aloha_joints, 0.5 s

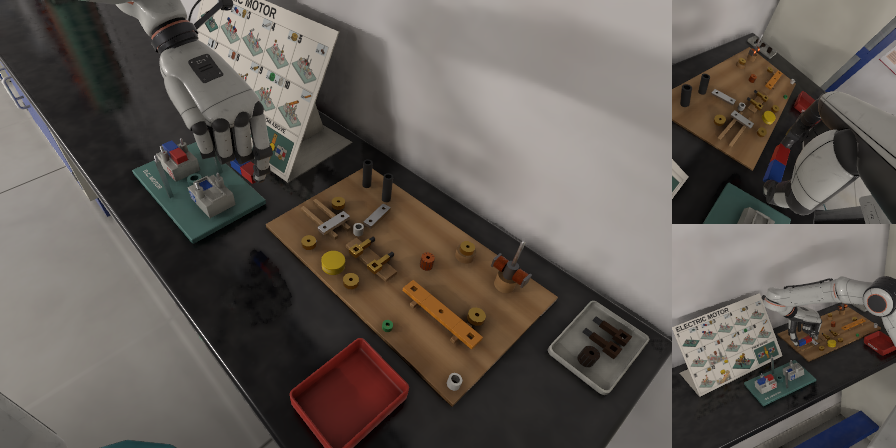R joints -3 26 86 -68 103 90, 624 -108 143, 0 -4 -100, -33 -94 4, 37, tips 21 26 176, 21 105 178, 9 64 89, -14 61 80, -31 59 72. Torso joints 530. Base. Camera 185 -518 606, 60 33 -73, 47 -88 -1
[-0.059, 0.462, 1.499, -1.189, 1.798, 1.563, 0.27, 0.021, 0.026, 0.176, 0.021, 0.105, 0.178, 0.009, 0.064, 0.089, -0.014, 0.061, 0.080, -0.031, 0.059, 0.072, 0.530, 0.000, 0.000, 0.000]

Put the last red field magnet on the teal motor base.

[-0.210, 0.530, 1.492, -1.140, 1.858, 1.705, 0.16, 0.023, 0.058, 0.169, 0.025, 0.074, 0.170, 0.009, 0.064, 0.089, -0.014, 0.061, 0.079, -0.030, 0.059, 0.073, 0.530, 0.000, 0.000, 0.000]
